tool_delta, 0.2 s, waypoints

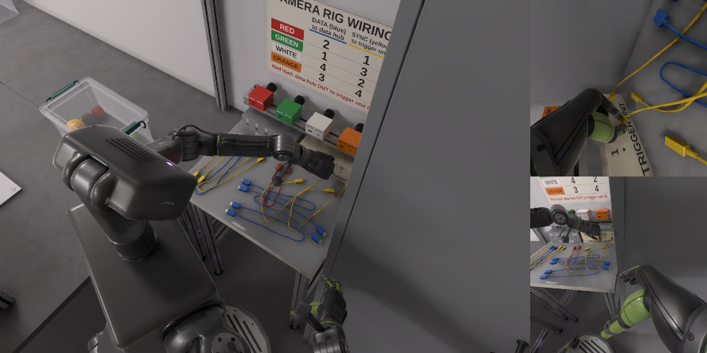R 101 950 312, -44 78 44, 71 0 70, 96, tips 15 -12 123, 21 106 124, 4 106 125, -13 107 122, -28 104 102. L 190 1032 759, 33 80 50, -84 0 54, 0, tips 15 -36 125, 16 -58 127, 6 -45 62, -10 -43 56, -22 -42 50. Base. Camera 1085, -1 81 58, 100 1 0

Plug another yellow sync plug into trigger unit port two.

R500500500 L496500503500500500499t501486495i502515495m500500501r500500500l500500500 B500500500
